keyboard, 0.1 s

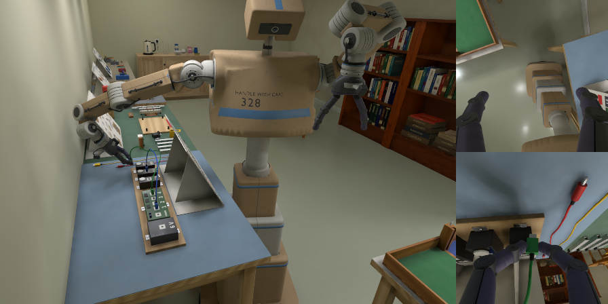R -427 639 1220, 56 76 33, -36 -14 92, 13, tips 0 -15 146, 0 15 146. L 344 288 823, 0 100 0, -100 0 -10, 126, tips 0 75 146, 0 -74 147. Base. Camera 705, 2 43 90, 100 -4 0

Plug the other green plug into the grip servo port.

R> a3 r2 w5 k1 e2 j1 x13
